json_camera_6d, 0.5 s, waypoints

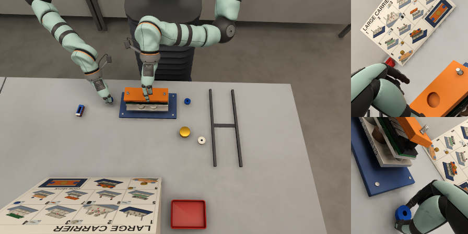R -282 -75 868, -3 39 92, 41 84 -34, 13, tips 12 21 105, 13 55 105, 6 37 53. L -98 -100 743, -2 39 92, 1 -92 39, 49, tips 13 3 105, 12 -81 106, 6 -37 62. Base. Camera 792, 3 -39 -92
{"right": {"position": [-0.282, -0.075, 0.868], "rotation": [0.910, -0.370, 0.188, 0.414, 0.843, -0.344], "gripper": 0.013, "thumb": [0.012, 0.021, 0.105], "index": [0.013, 0.055, 0.105], "middle": [0.006, 0.037, 0.053]}, "left": {"position": [-0.098, -0.100, 0.743], "rotation": [-1.000, -0.020, -0.016, 0.012, -0.920, 0.393], "gripper": 0.049, "thumb": [0.013, 0.003, 0.105], "index": [0.012, -0.081, 0.106], "middle": [0.006, -0.037, 0.062]}, "base": [0.000, 0.000, 0.000]}

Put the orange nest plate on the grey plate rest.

{"right": {"position": [-0.283, -0.075, 0.868], "rotation": [0.910, -0.370, 0.188, 0.414, 0.843, -0.343], "gripper": 0.000, "thumb": [0.014, 0.032, 0.102], "index": [0.015, 0.045, 0.102], "middle": [0.005, 0.037, 0.052]}, "left": {"position": [-0.111, -0.095, 0.763], "rotation": [-1.000, -0.024, -0.017, 0.015, -0.920, 0.392], "gripper": 0.049, "thumb": [0.013, 0.003, 0.105], "index": [0.012, -0.081, 0.106], "middle": [0.006, -0.036, 0.062]}, "base": [0.000, 0.000, 0.000]}
